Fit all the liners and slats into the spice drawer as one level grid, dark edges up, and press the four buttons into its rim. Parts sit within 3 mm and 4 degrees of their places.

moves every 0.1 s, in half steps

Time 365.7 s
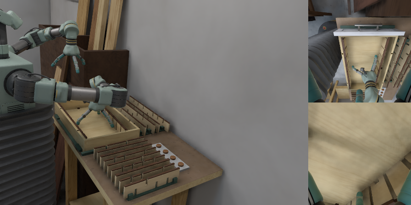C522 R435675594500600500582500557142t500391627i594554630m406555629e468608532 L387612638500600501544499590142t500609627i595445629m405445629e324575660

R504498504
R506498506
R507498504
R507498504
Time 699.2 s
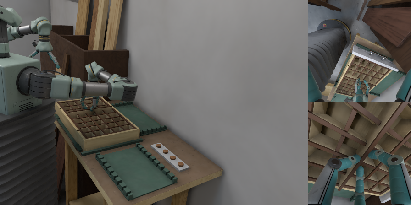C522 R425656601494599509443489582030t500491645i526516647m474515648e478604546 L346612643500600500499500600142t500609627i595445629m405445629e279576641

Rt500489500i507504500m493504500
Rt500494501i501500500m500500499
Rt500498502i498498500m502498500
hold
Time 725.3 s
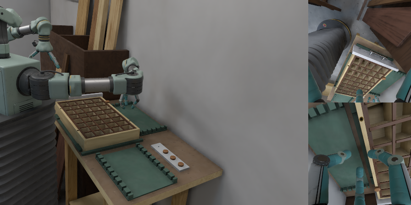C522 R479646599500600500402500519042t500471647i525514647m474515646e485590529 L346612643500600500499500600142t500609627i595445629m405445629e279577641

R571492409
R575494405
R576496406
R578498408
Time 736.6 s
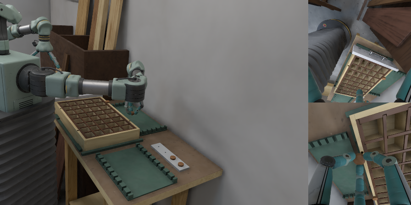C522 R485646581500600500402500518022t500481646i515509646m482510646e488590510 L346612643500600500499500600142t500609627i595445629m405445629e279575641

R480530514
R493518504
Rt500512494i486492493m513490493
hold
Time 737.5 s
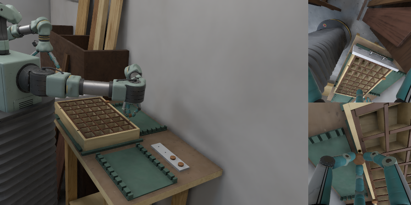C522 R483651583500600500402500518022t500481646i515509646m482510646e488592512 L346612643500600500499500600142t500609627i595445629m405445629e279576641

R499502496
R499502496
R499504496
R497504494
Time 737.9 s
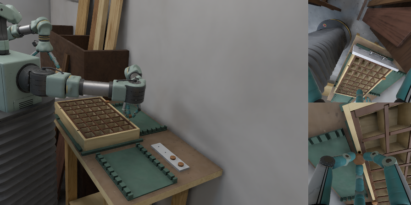C522 R483651583500600500402500518022t500481646i515509646m482510646e488593512 L346612643500600500499500600142t500609627i595445629m405445629e279576641

R499504496
R499504496
R499506496
R499506496
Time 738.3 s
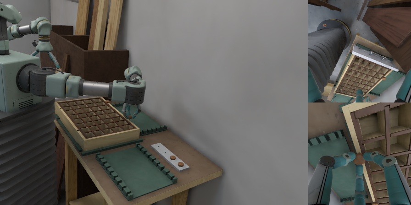C522 R483653582500600500402500518022t500481646i515509646m482510646e488593511 L346612643500600500499500600142t500609627i595445629m405445629e279576641

R499504496
R499502496
R499502496
hold
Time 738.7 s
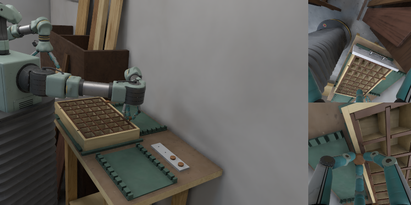C522 R483654581500600500402500518022t500481646i515509646m482510646e488594511 L346612643500600500499500600142t500609627i595445629m405445629e279576641

hold
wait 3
R497498500i487491493
hold
R497500500
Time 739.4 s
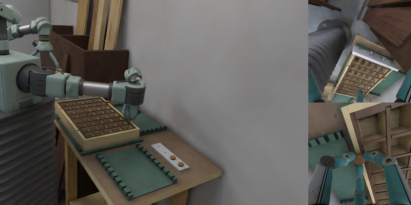C522 R483654582500600500402500518022t500481646i515509646m482510646e488594511 L346612643500600500499500600142t500609627i595445629m405445629e279576641

R497500500
R496502501
R496502501
R497502500
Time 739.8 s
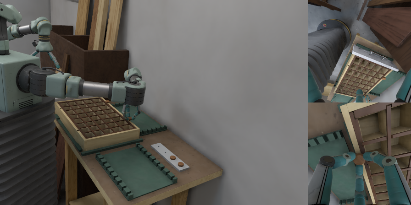C522 R483655582500600500402500518022t500481646i515509646m482510646e488594511 L346612643500600500499500600142t500609627i595445629m405445629e279576641

R497502500
R497502500
R496502499
R497502497
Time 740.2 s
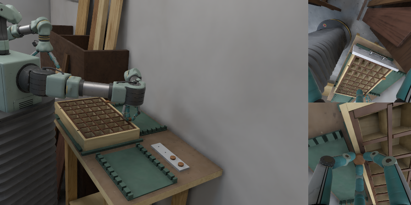C522 R483656582500600500402500518022t500481646i515509646m482510646e488595512 L346612643500600500499500600142t500609627i595445629m405445629e279576641

R499504496
hold
R497504497
hold
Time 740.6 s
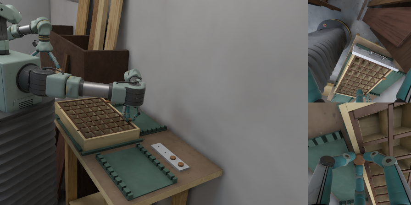C522 R483657582500600500402500518022t500481646i515508646m482510646e488595511 L346612643500600500499500600142t500609627i595445629m405445629e279576641

R497502497
hold
hold
R497498500
hold
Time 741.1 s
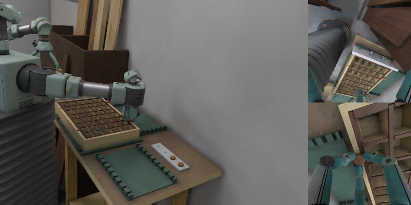C522 R483657582500600500402500518022t500481646i515508646m482510646e488595511 L346612643500600500499500600142t500609627i595445629m405445629e279576641

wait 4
R499498499
R499500499
hold
R497502497
R499506496t499514494m515490492
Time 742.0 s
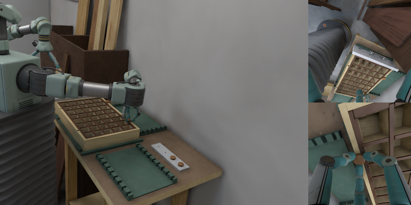C522 R483658582500600500402500518022t500481646i515508646m482510646e488596511 L346612643500600500499500600142t500609627i595445629m405445629e279576641

R500506497t499515492i484490491m517489490
R500508497t499517492i482489490m519488489
Rt499518491i481488489m520488488
R497510497t499517492
hold
R500512497
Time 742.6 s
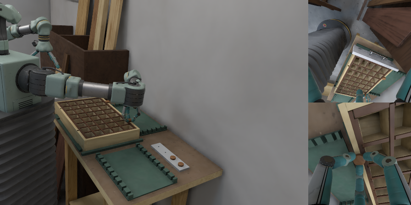C522 R483658582500600501402500519021t500482646i515508646m482510645e488596511 L346612643500600500499500600142t500609627i595445629m405445629e279576641

hold
R500514497
hold
R497516497
hold
Ri479488487m520489489
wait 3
R500514497
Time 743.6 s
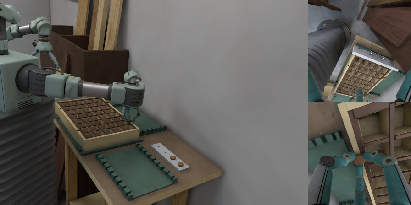C522 R483658582500600501402500519021t500482646i515508646m482510645e488596511 L346612643500600500499500600142t500609627i595445629m405445629e279576641

R500512497
R499510499
R499506499
R499504499
R499502499
R499498499
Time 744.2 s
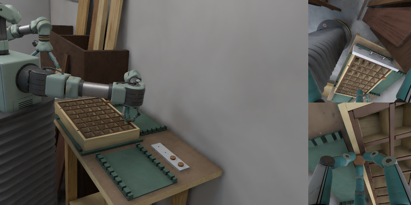C522 R483658582500600500402500519021t500482646i515509646m483510645e488596512 L346612643500600500499500600142t500609627i595445629m405445629e279576641

R500496497
hold
R500494497
hold
R499492499t500513494i482489490m517489491
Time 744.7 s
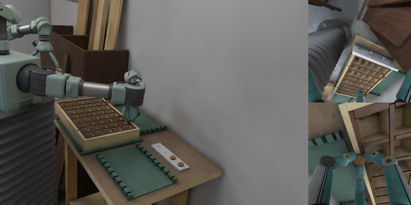C522 R483658582500600500402500518022t500482646i515509646m482511646e488596511 L346612643500600500499500600142t500609627i595445629m405445629e279576641

Rt500515493i480488488m519488489
Rt500516492i479487487m521487488
hold
hold
R497496497
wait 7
Rt500511495i485491491m515491492
Rt500503499i496497498m505497498
Rt500499500i501500500m499500500
Rt500498500i502501500m498501500
R499498499t500497500i503502500m498501500
Rt500496500i504502500m497502500
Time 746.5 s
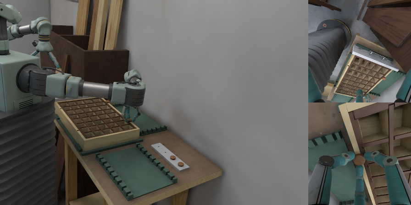C522 R483657582500600500402500518027t500479646i517510647m479512646e488596511 L346612643500600500499500600142t500609627i595445629m405445629e279576641

Rt500493500i508504500m493504500
Rt500494500m494503500
Rm498501500
Rt500498500
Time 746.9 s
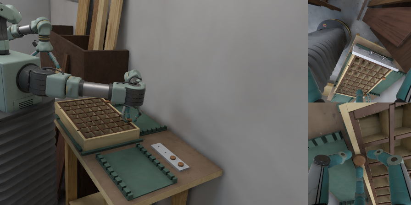C522 R483658582500600500402500518041t500472646i524514647m474515647e488596511 L346612643500600500499500600142t500609627i595445629m405445629e279576641

hold
hold
R497484500e500504506
R499468499
R503446494
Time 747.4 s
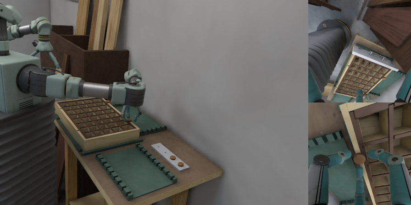C522 R483656582500600500402500518041t500471646i525514647m475514646e488596511 L346612643500600500499500600142t500609627i595445629m405445629e279576641

R513434487
R532442470
R554462452
R572478436
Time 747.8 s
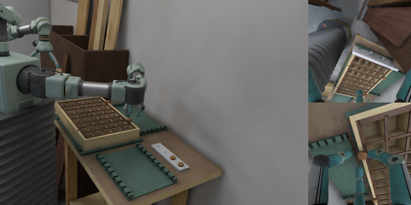C522 R486647579500600500402500518041t500471646i525514647m475514646e488592507 L346612643500600500500500600142t500609627i595445629m405445629e279576641

R579488429
R582490429
R579494429
R579496432
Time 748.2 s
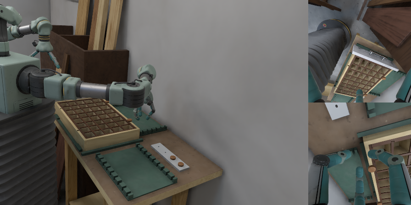C522 R501646566499600500402499518041t500471646i525514647m475514646e488591497 L346612643500600500499500600142t500609627i595445629m405445629e279576641

R578502431
R576508429
R573512426
R569516422
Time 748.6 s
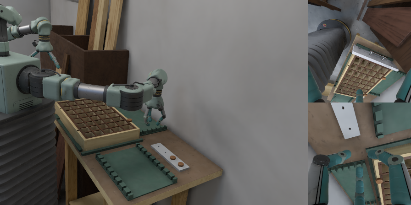C522 R515647554499600500402499518041t500471646i525514647m475514646e487591489 L346612643500600500499500600142t500609627i595445629m405445629e279576641

R568518421
R563520416
R563522416
R563522416
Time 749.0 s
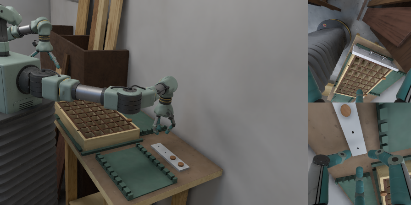C522 R526651541499600500402499518041t500471646i525514647m475514646e485592483 L346612643500600500499500600142t500609627i595445629m405445629e279576641

R565522421
R565524423
R562530429
R545544443
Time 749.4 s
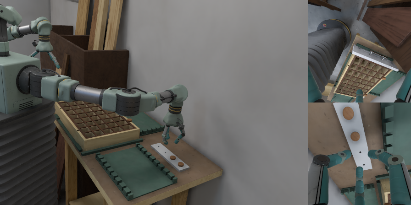C522 R538656527499600500402499518041t500471646i525514647m475514646e485593481 L346612643500600500499500600142t500609627i595445629m405445629e279576641

R530554462
R511554480
R503544492
R497524497
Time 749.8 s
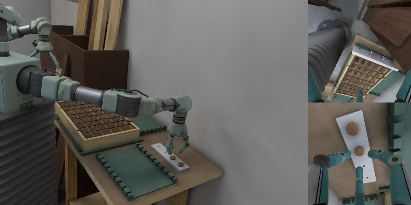C522 R542665522499600500402499518041t500471646i525514647m475514646e485595482 L346612643500600500499500600142t500609627i595445629m405445629e279576641

hold
hold
hold
hold
R497498500
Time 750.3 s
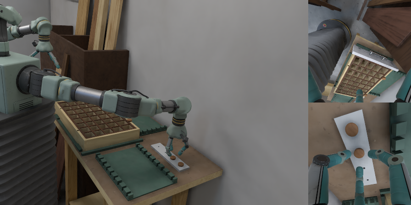C522 R542666522500600500402500518041t500471646i525514647m475514646e485595482 L346612643500600500499500600142t500609627i595445629m405445629e279576641

R497500500
R497502500
R499504499
R499508499
